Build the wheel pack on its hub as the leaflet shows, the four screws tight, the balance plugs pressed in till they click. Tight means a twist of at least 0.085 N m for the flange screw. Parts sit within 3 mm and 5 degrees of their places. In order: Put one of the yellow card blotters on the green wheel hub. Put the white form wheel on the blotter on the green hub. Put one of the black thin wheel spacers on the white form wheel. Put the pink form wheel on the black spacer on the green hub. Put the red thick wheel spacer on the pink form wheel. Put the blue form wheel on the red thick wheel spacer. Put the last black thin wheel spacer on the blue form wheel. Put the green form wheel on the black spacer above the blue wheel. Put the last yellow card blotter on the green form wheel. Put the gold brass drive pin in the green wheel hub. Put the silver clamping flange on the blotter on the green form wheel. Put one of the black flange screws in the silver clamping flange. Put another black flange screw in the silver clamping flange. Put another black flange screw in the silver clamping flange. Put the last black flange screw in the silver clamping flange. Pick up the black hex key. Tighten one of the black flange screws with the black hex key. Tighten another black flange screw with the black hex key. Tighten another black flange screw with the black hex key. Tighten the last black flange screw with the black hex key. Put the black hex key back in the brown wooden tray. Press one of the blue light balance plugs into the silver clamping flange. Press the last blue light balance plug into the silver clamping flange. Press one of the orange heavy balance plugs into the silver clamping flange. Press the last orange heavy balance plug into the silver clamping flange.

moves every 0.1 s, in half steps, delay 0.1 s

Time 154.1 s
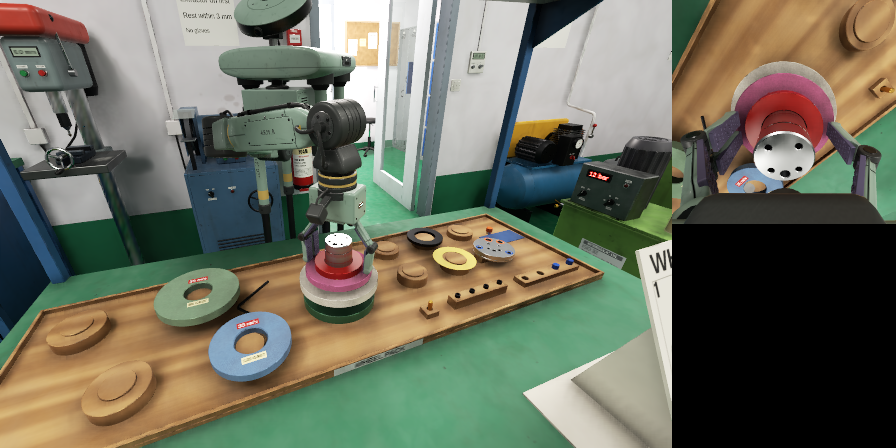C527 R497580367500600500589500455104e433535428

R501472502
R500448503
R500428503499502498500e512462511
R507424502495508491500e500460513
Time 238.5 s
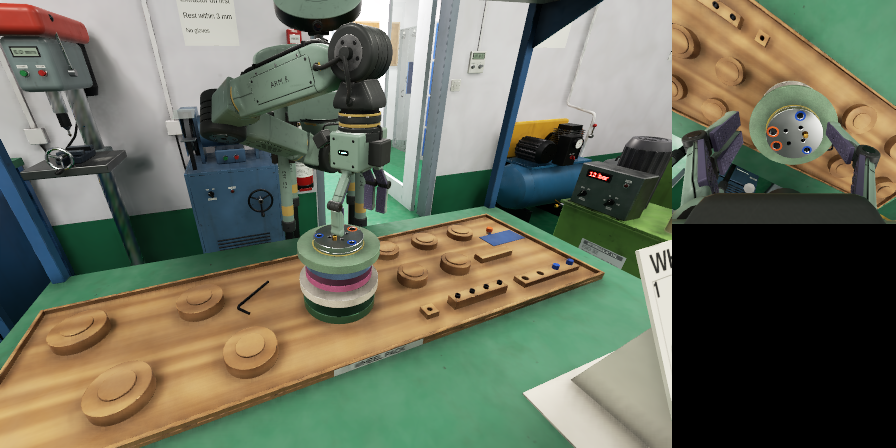C527 R508557366501600499439500421101e439522418

R598546492500514500460e564510461
R596558491499512498460e564516461
R593568491499512498460e562526462
R590574491500512500460e565528465
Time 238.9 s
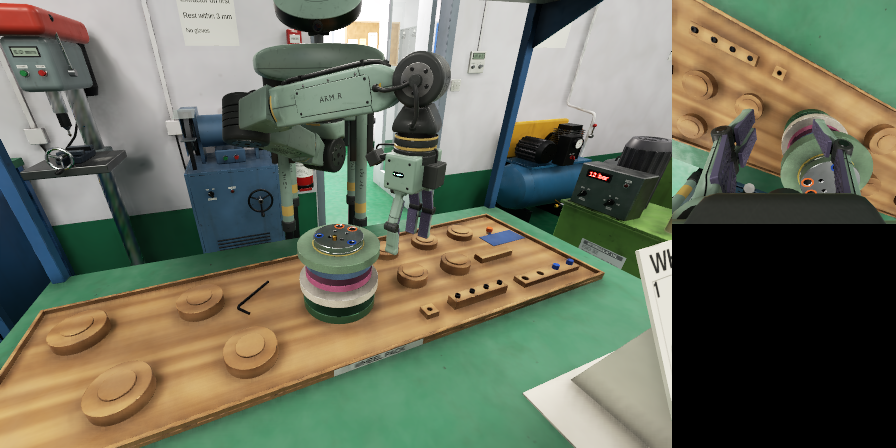C527 R529567363500600500431500427068e453524409

R587576491500510500463e565530468
R577568491499510498500
R563560493499508498500
R541540496499506498500
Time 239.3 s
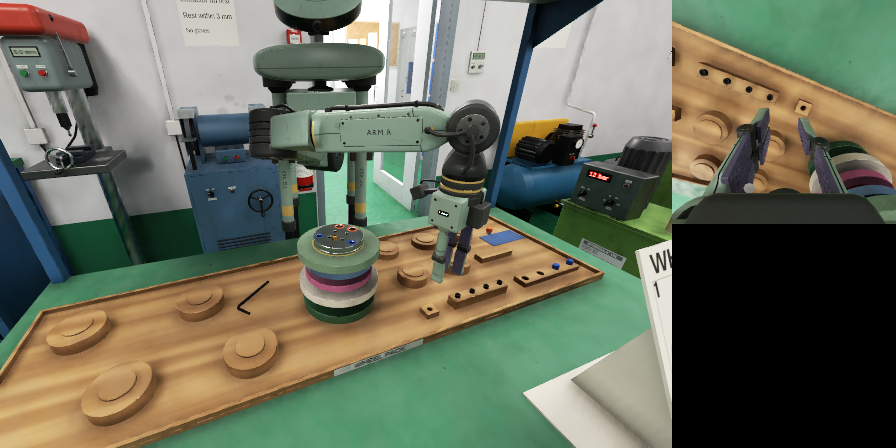C527 R547582362500600500426500433032e467530402

R524524498
hold
hold
hold
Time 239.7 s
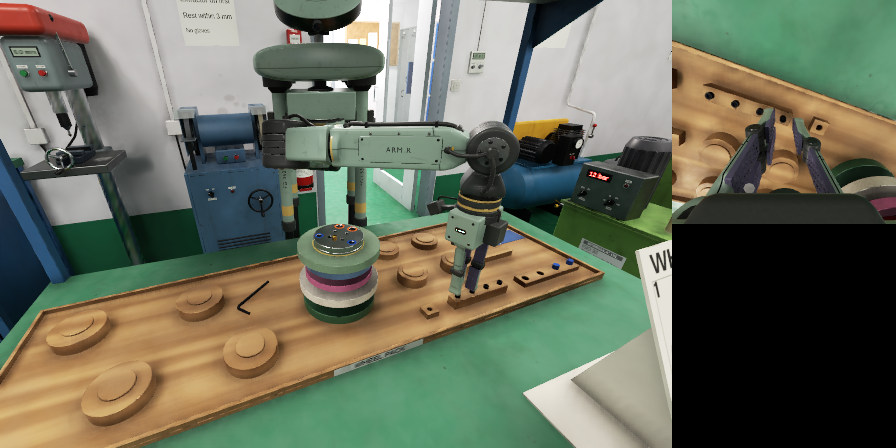C527 R554588361500600500424500435022e472533399

R500500500
R500504500
R500516500
R498524501
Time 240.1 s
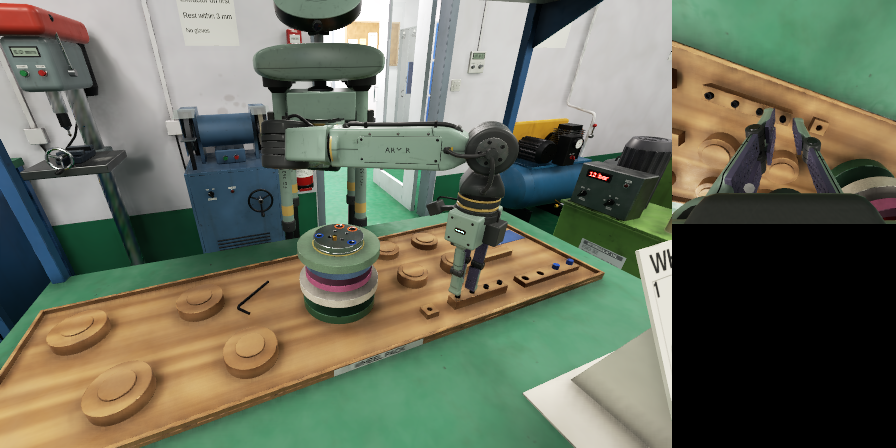C527 R554588361500600500424500435022e472534399

R500522500
R500516500500502500484e498500501
hold
R500502500500500500500
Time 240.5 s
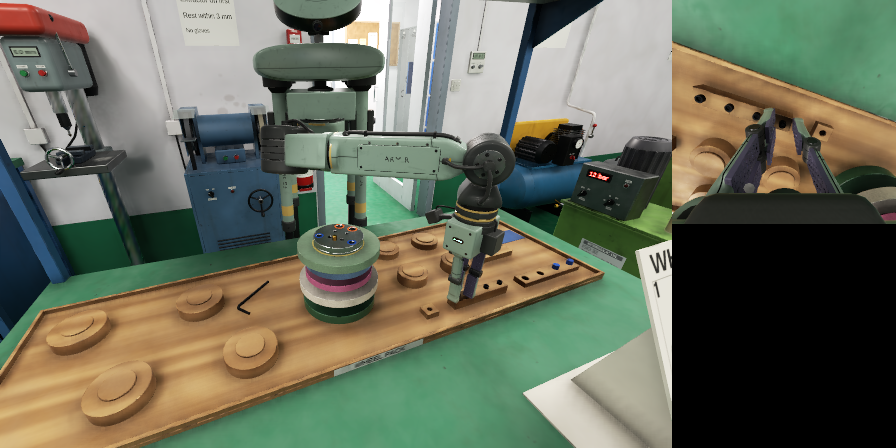C527 R553593361500600500424500435022e472535399

R500500500
hold
hold
hold
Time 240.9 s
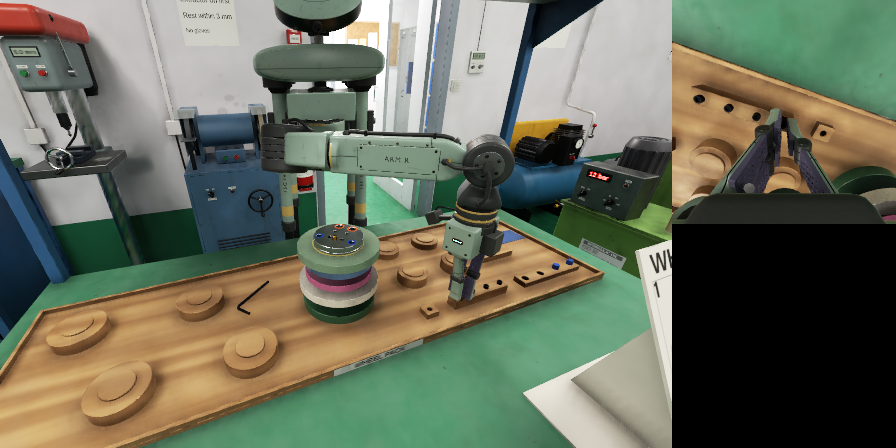C527 R553593361500600500424500435006e472535399

R500500500500500500497
hold
hold
hold
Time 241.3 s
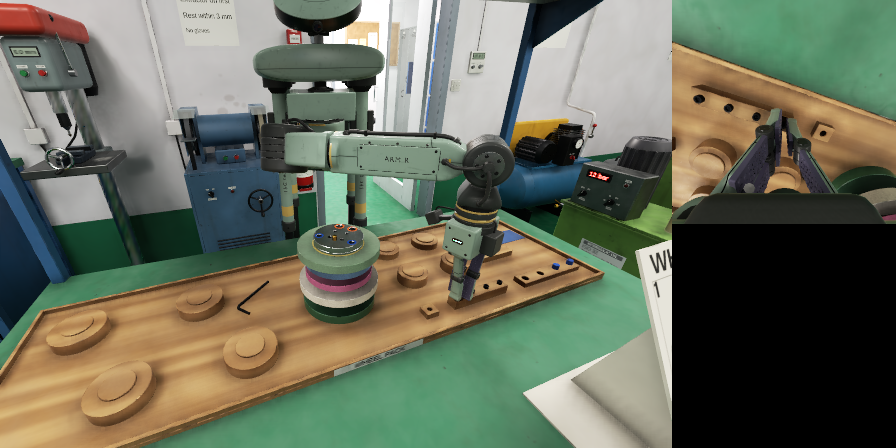C527 R553593361500600500424500435005e472535399

hold
R500496500
R500490500
R500478500
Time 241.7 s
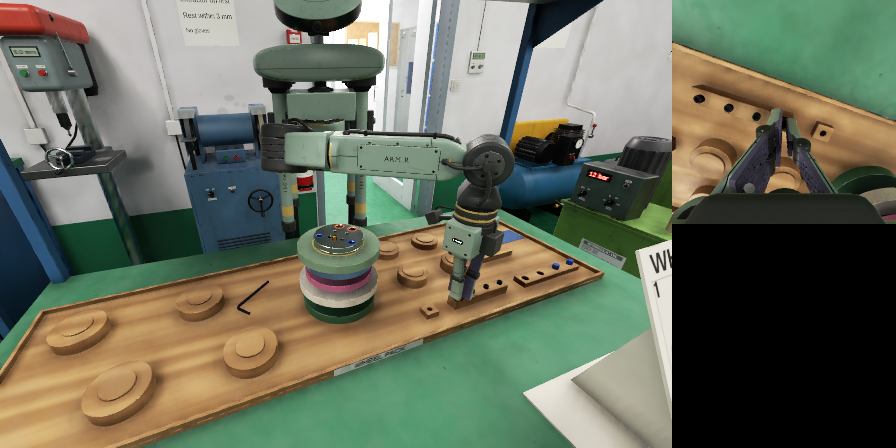C527 R553593361500600500424500435004e472535399

R497466500
R489452502
R477446504
R454442505e465468517
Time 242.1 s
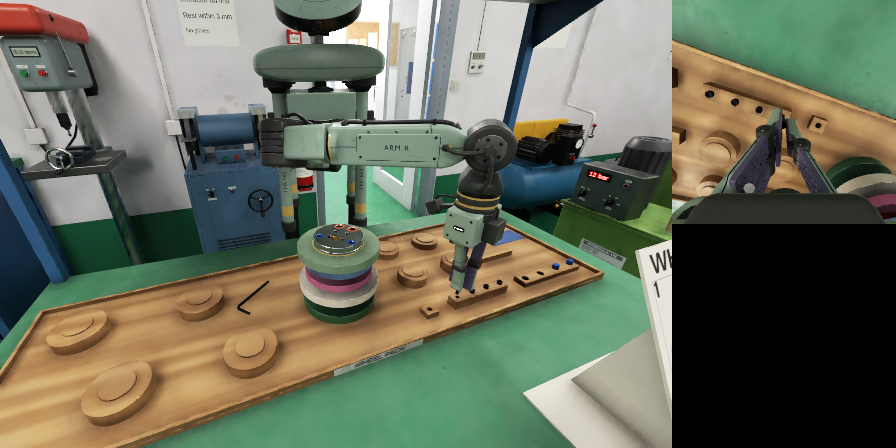C527 R553586361500600500424500435004e471532400

R432442503e449466523
R417442505e435470529
R412444505e434476531
R406442504e434474536
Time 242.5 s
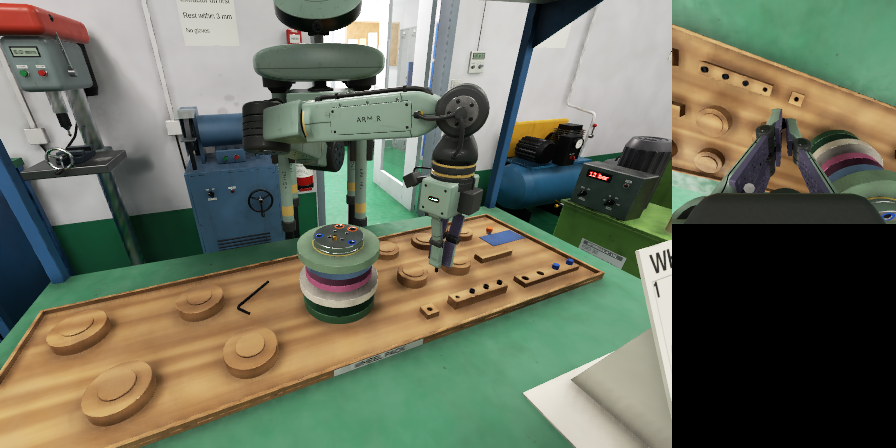C527 R540573362501600499424500435004e461526405

R403442504
R405446506
R402450506e440484541
R402460506e442488542
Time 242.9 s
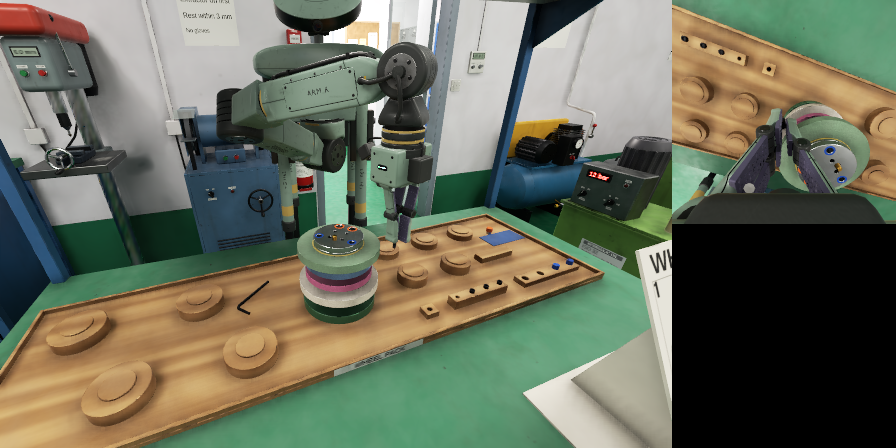C527 R519561364501600499424500435004e447522413

R402472503e445496540
R413484504e450502537
R433494505e464504529
R460502503
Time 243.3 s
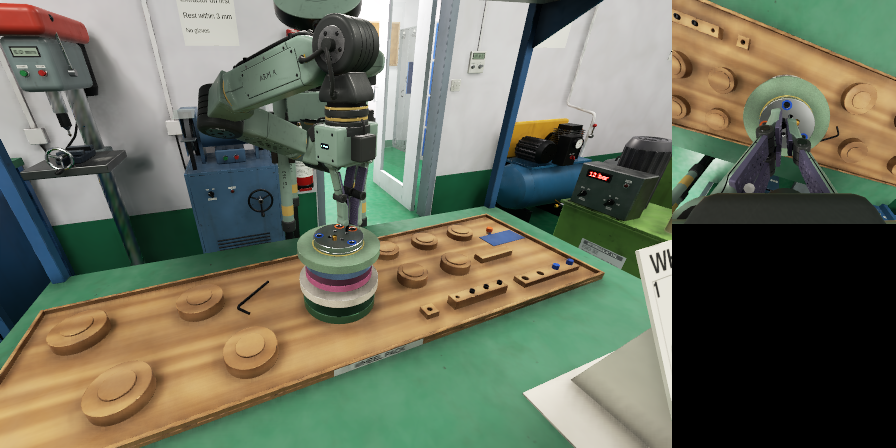C527 R499554365501600499424500435004e434520422

R484506500
R497506500
R499504498
R500502500
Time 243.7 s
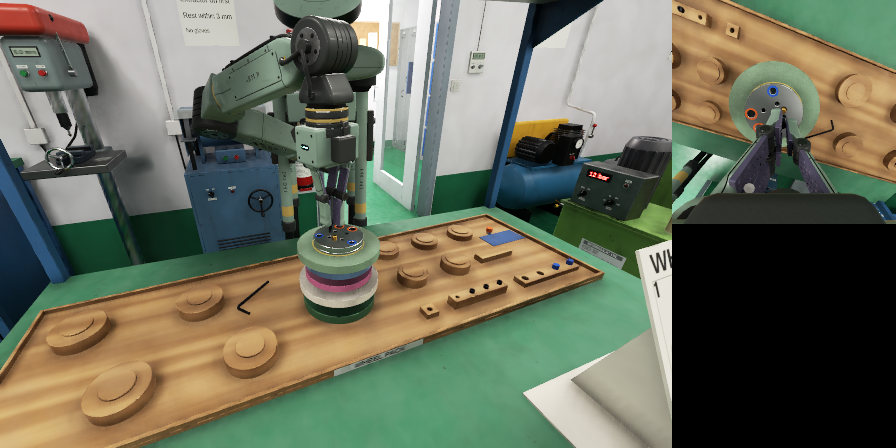C527 R494555365500600500424500435004e431521424

R500502500
hold
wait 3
R497502500
R497504500
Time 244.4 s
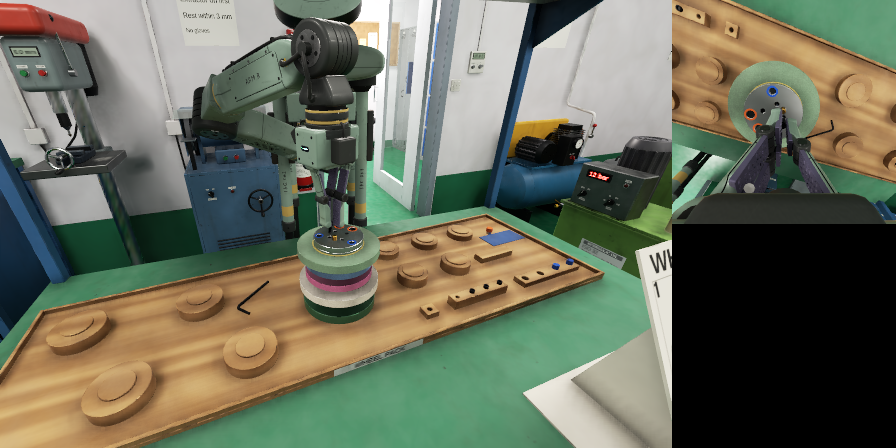C527 R494556365500600500424500435004e431522424

R497506500
R498510501
R498512501
R500512500
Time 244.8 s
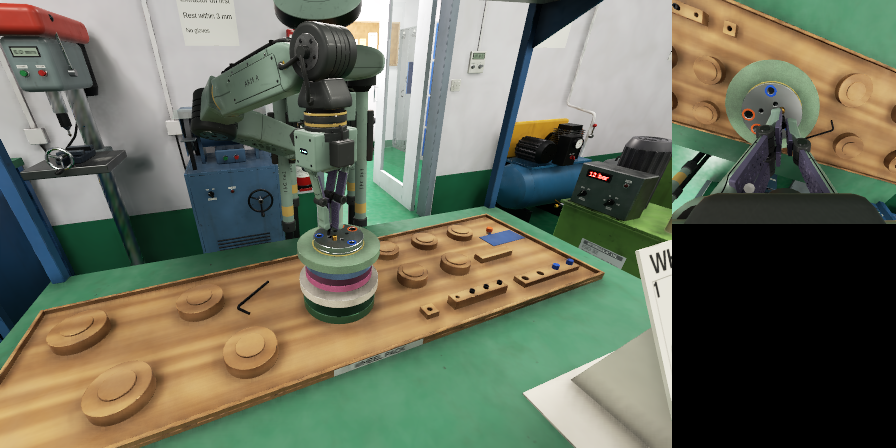C527 R493557365500600500424500435004e430522425

R500510500
R500508500
hold
hold
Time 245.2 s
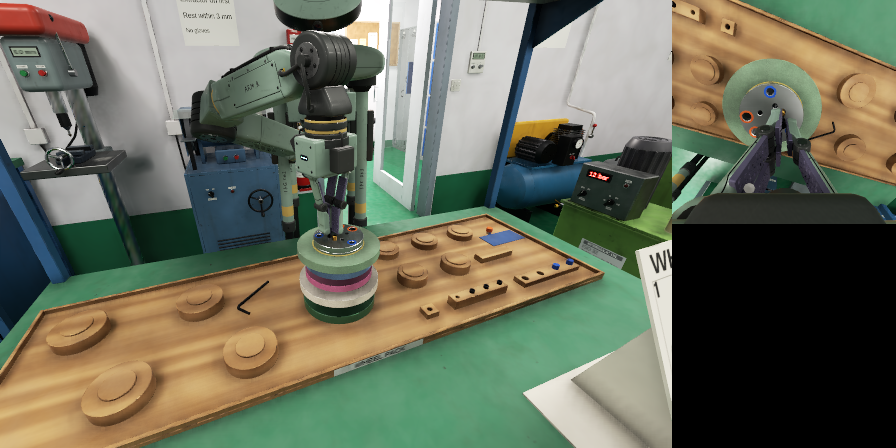C527 R493559365500600500424500435004e430523424

R500500500500500500510
hold
hold
hold
